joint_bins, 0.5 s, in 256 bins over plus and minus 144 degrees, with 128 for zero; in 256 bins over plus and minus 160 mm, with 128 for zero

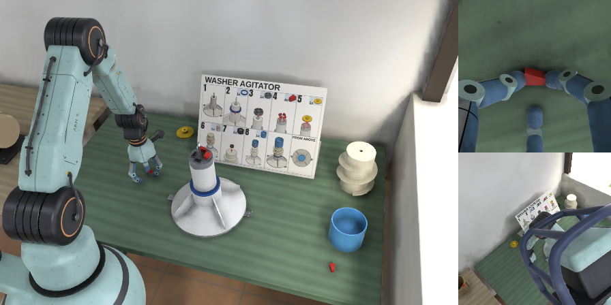R joints -9 41 115 -4 17 156, 413 68 17, 0 0 -100, -80 -60 0, 35, tips 0 -19 147, 17 10 147, -33 20 149. Torso joints 280. Base. Camera -355 -545 976, 67 27 -69, 31 -95 -7

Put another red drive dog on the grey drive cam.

128 128 128 128 128 128 57 128 131 126 123 123 125 116 135 126 128 128 128 128
